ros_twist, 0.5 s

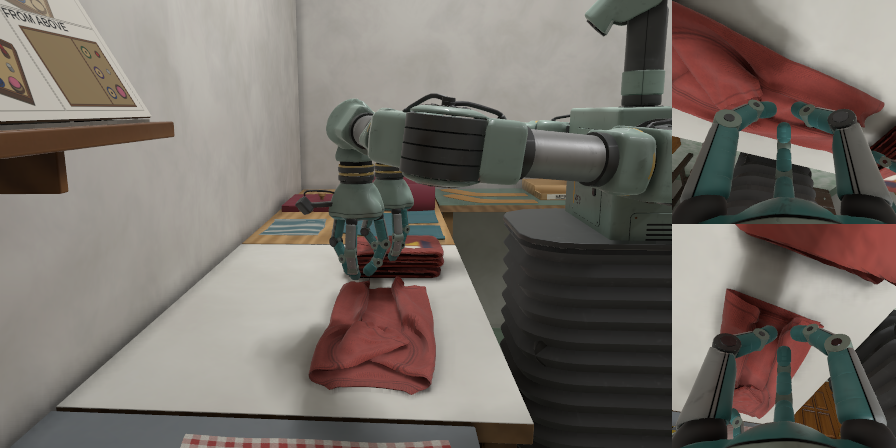R 456 -74 85, 0 0 -100, -99 15 0, 19, tips 0 -18 147, 15 8 147, -15 9 147. L 504 113 102, 0 0 -100, 80 -61 0, 20, tips 0 18 147, 16 -9 146, -16 -9 146. Base. Camera 420 1055 368, 12 -97 -20, -99 -12 -2

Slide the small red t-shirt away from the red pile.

right_twist: {linear: {x: -0.074, y: 0.001, z: 0.011}, angular: {x: 0.00, y: -0.01, z: -0.19}}
right_gripper: {position: 0.020}
right_thumb: {thumb_x: 0.000, thumb_y: 0.000, thumb_z: 0.000}
right_index: {index_x: 0.000, index_y: 0.000, index_z: 0.000}
right_middle: {middle_x: 0.000, middle_y: 0.000, middle_z: 0.000}
left_twist: {linear: {x: 0.020, y: -0.028, z: 0.008}, angular: {x: -0.02, y: -0.01, z: -0.52}}
left_gripper: {position: 0.020}
left_thumb: {thumb_x: 0.000, thumb_y: 0.000, thumb_z: 0.000}
left_index: {index_x: 0.000, index_y: 0.000, index_z: 0.000}
left_middle: {middle_x: 0.000, middle_y: 0.000, middle_z: 0.000}
cmd_vel: {linear: {x: 0.000, y: 0.000}, angular: {z: 0.000}}
